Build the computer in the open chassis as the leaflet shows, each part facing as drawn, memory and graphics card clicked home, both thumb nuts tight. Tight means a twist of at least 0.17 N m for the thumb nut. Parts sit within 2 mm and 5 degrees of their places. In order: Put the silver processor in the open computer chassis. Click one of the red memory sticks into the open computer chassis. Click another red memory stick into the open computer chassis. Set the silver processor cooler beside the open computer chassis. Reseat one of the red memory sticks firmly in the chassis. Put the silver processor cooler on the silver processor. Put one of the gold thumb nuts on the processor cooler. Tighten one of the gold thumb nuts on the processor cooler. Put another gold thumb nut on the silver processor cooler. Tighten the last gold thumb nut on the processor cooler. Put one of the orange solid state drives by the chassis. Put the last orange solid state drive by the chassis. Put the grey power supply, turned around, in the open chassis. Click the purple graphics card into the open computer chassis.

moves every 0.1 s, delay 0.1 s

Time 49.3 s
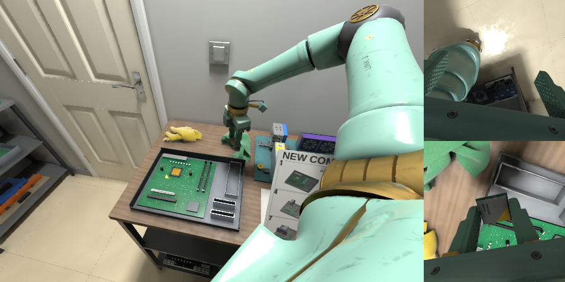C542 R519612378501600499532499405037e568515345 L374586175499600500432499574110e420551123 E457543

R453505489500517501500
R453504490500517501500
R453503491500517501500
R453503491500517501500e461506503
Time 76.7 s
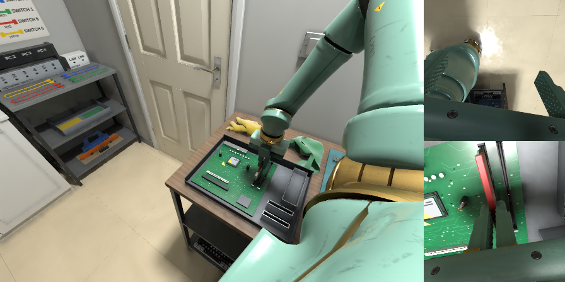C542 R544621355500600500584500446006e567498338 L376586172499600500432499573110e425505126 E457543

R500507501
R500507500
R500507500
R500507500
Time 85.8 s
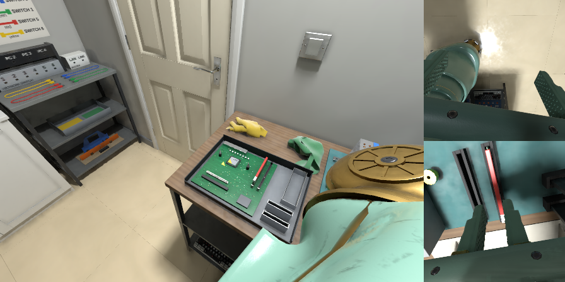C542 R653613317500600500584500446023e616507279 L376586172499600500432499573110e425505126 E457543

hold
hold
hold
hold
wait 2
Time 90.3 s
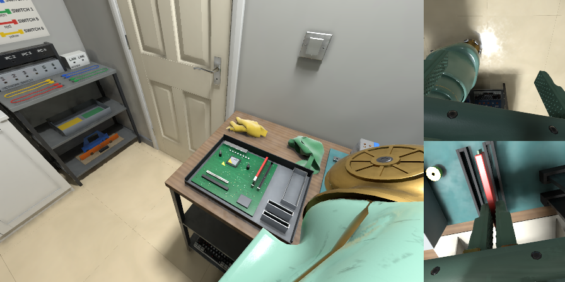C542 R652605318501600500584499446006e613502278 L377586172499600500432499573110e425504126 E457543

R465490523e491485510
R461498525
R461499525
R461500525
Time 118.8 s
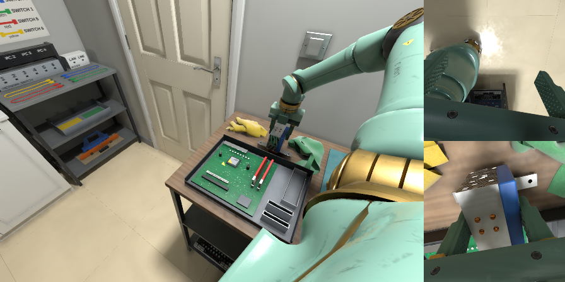C542 R568616390501600500584500446056e585515336 L376586172499600500432499573110e425505125 E457543

hold
R500499499500500500524
R499499499
hold
hold
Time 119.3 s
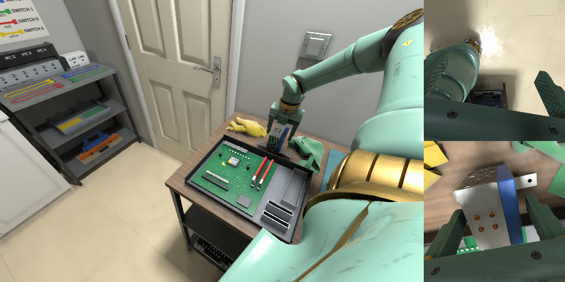C542 R567616390501600500584499446080e585515336 L376586172499600500432499573110e425505126 E457543

hold
hold
hold
R500493500
R500486500
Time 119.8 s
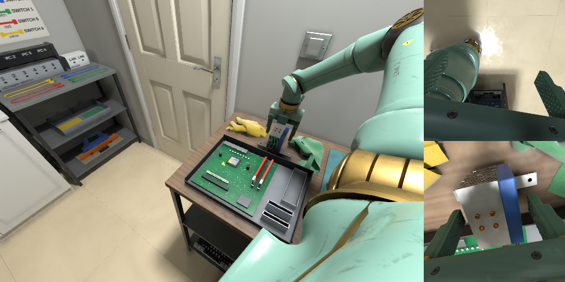C542 R567615390501600500584499446080e585515336 L376586172499600500432499573110e425505126 E457543

R500477500
R499473499500500500495
R496474494
R492479487499500500488
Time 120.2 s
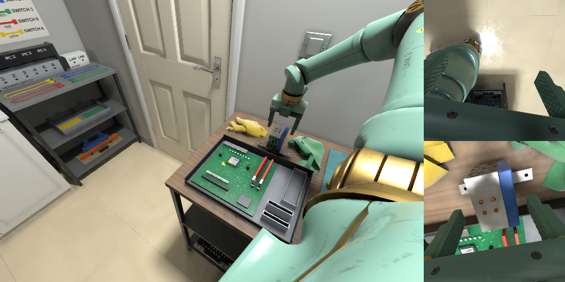C542 R567606390501600501584500446075e585509334 L376586172499600500432499573110e425505126 E457543

R488489480
R485497476500500500492
R483501474
R483500475500500500496
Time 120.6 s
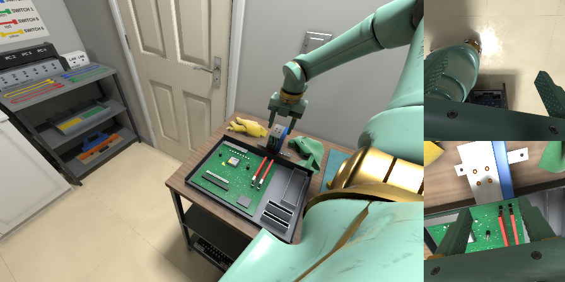C542 R562602382501600501584500446059e585501330 L376586172499600500432499573110e425505126 E457543

R487500479
R491501485
R495501492
hold
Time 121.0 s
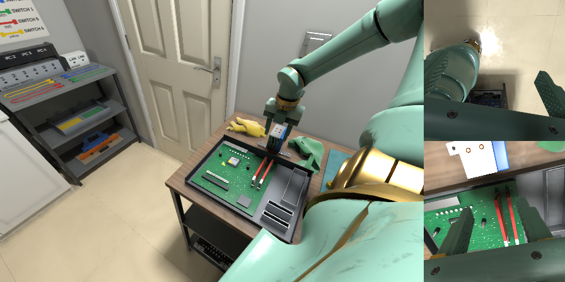C542 R557602374501600501584500446055e583497329 L377586172499600500432499573110e425505126 E457543

hold
hold
R498503496500500500497
R495507492500500500489
R492512488
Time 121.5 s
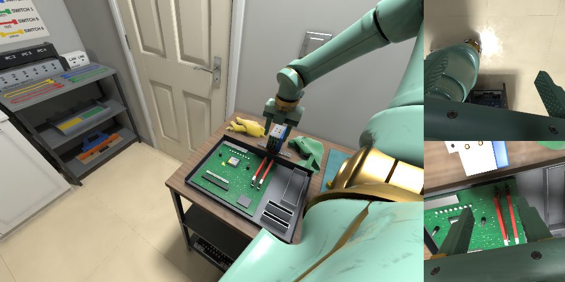C542 R556603373501600500584499446051e583497329 L376586172499600500432499573110e425505126 E457543

R490515484499500500493
R488517483
R488517483500500501493
R488517483
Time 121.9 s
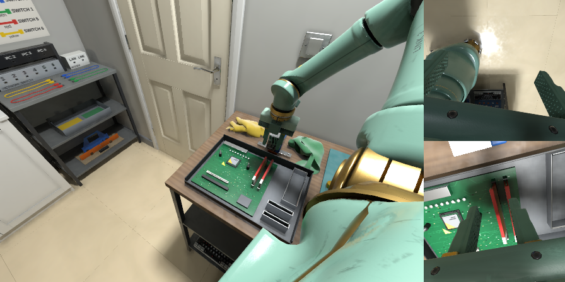C542 R552609367501600500584499446037e580498331 L376586172499600500432499573110e425505126 E457543

R488516483500500500496
R491514486
R494510490
R497505494
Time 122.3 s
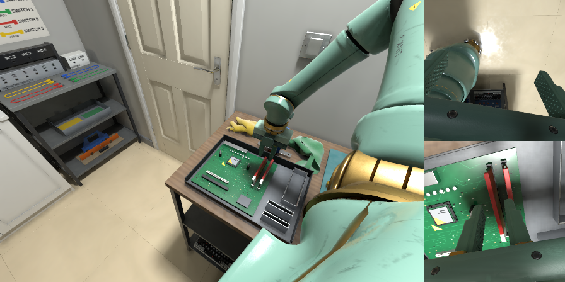C542 R547616361501600500584499446026e576500334 L377586172499600500432499573110e425505126 E457543

hold
R500500499
R500500500
R500501499500500500495
R498504496
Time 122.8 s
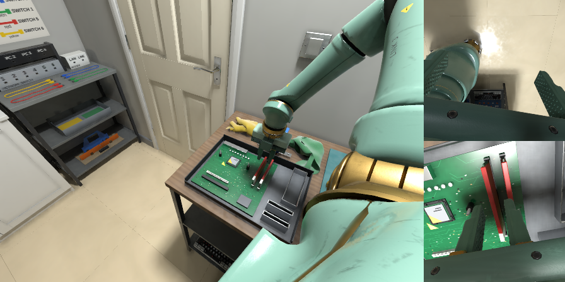C542 R546617359501600500584499446026e575500335 L377586172499600500432499573110e425505126 E457543

R495507493500500500490
R493509492
R493509492
R496505495
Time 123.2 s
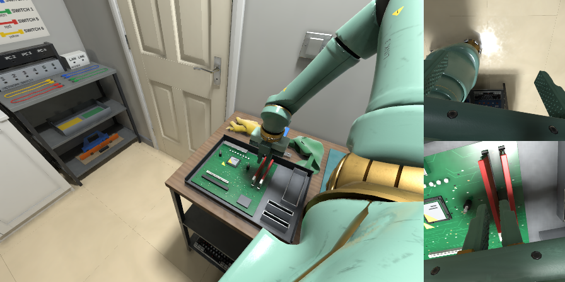C542 R545620357501600500584499446014e573501337 L376586172499600500432499573110e425505126 E457543

hold
hold
hold
R500504500
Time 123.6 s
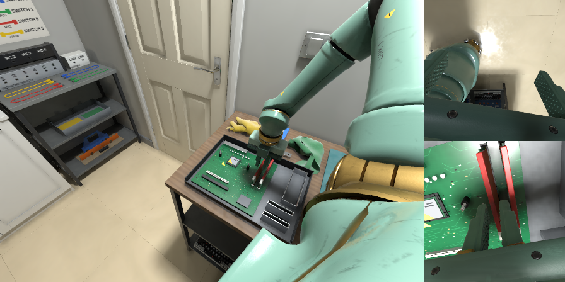C542 R544621356501600500584499446014e572502338 L376586172499600500432499573110e425505126 E457543

R499507500501500500500
R500509501
R500508501
R500508500
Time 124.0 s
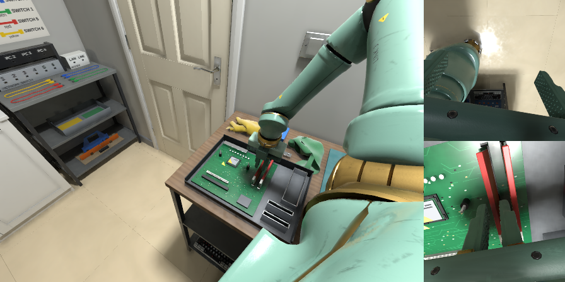C542 R543624356501600500584499446014e571504339 L377586172499600500432499573110e425505126 E457543

R500508500
R500506499
hold
hold
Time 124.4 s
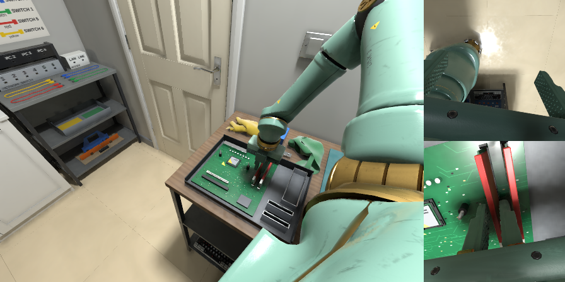C542 R543627356501600500584499446014e571507341 L377586172499600500432499573110e425505126 E457543

hold
R500499500500500500497
R500499500500500500496
hold
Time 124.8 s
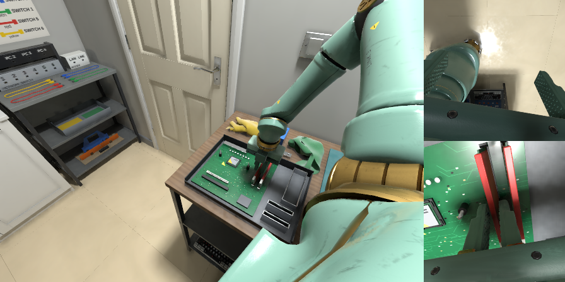C542 R543627356501600500584499446010e571507341 L376586172499600500432499573110e425505126 E457543

R500500500500500500497
hold
hold
hold
R500500500
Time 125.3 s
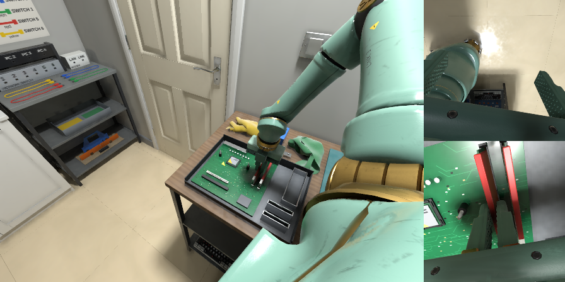C542 R543627356501600500584499446008e571506341 L376586172499600500432499573110e425505126 E457543

R500500500500500501496
hold
hold
hold
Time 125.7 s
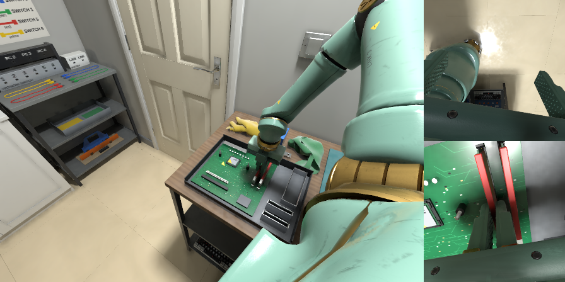C542 R544627356501600500584499446006e571506341 L376586172499600500432499573110e425505126 E457543

R499500501
R500500501
R501500500
hold
R501501500
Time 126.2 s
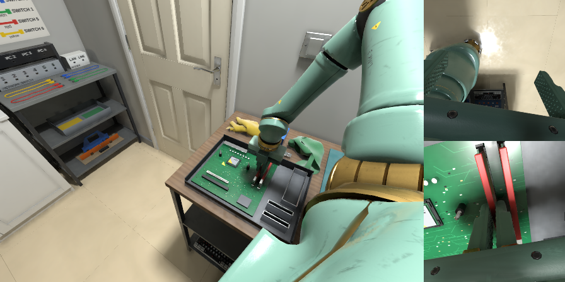C542 R544627355501600500584499446006e571506340 L377586172499600500432499573110e425505126 E457543

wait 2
R500500500
hold
R500498500
R501497500
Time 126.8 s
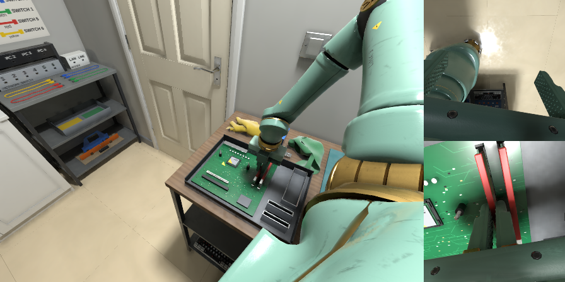C542 R544627355501600500584500446006e572506340 L377586172499600500432499573110e425505126 E457543

R500495500
R500493500
R500492500
hold
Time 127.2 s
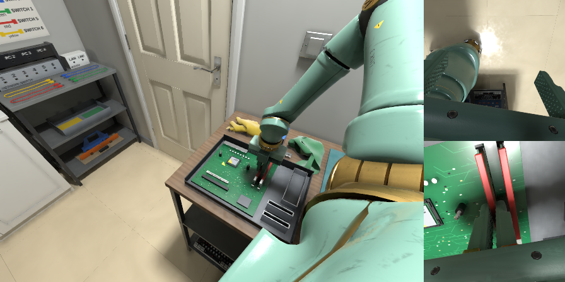C543 R544627355500600500584500446006e572506339 L376586172499600500432499573110e425504125 E457543

hold
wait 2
R500493499
R500492499
R500493499
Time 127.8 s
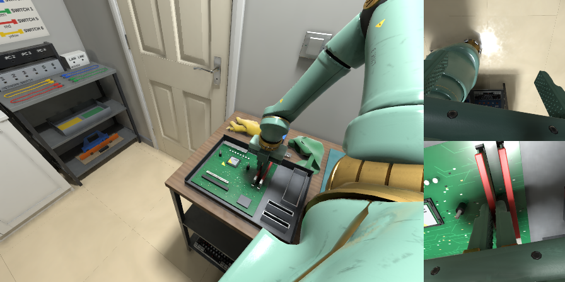C543 R544626355500600500584500446006e572505339 L376586172499600500432499573110e425504125 E457543

hold
R500499499
hold
hold
hold
